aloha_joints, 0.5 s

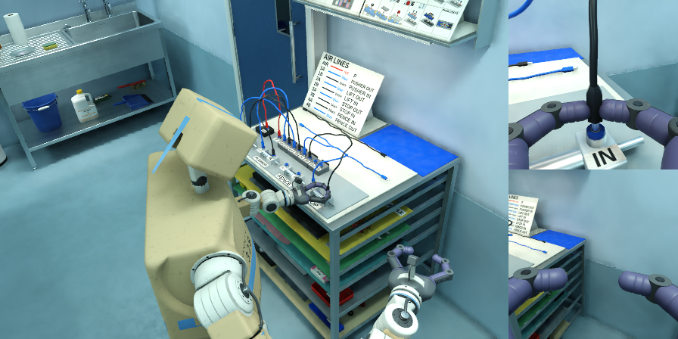R joints 29 46 -1 118 -53 -1 161, 484 -203 373, 64 76 -9, 77 -64 0, 40, tips 0 -29 130, 0 28 130. L joints -11 3 30 91 -27 7 94, 461 428 76, 100 5 -4, 5 -100 0, 5, tips 0 13 130, 0 -9 131. Torso joints 585. Base. Camera 60 -862 1157, 8 81 -58, 98 -17 -10
[-0.185, 0.061, 0.528, 1.591, -0.468, 0.127, 1.648, 0.04, 0.000, 0.013, 0.130, 0.000, -0.009, 0.131, 0.498, 0.796, -0.017, 2.067, -0.924, -0.011, 2.809, 0.32, 0.000, -0.029, 0.130, 0.000, 0.028, 0.130, 0.585, 0.000, 0.000, 0.000]

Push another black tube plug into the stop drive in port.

[-0.181, 0.066, 0.523, 1.536, -0.466, 0.167, 1.629, 0.00, 0.000, -0.001, 0.122, 0.000, 0.011, 0.116, 0.501, 0.795, -0.019, 2.064, -0.924, -0.011, 2.808, 0.32, 0.000, -0.029, 0.130, 0.000, 0.028, 0.130, 0.585, 0.000, 0.000, 0.000]
